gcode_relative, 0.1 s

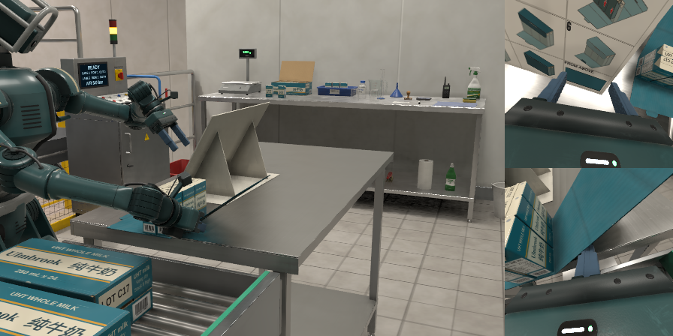R 653 -267 43, 35 79 -50, 92 -40 1, 0. L 488 169 158, 63 -11 -77, -17 -99 0, 78. Base. Camera 945 -1456 471, -13 96 -23, 99 14 0

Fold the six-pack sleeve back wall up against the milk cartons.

T1 G91 G1 X-0.5 Y0.5 Z-0.1 A-0.1 B0.0 C0.1 S0.8
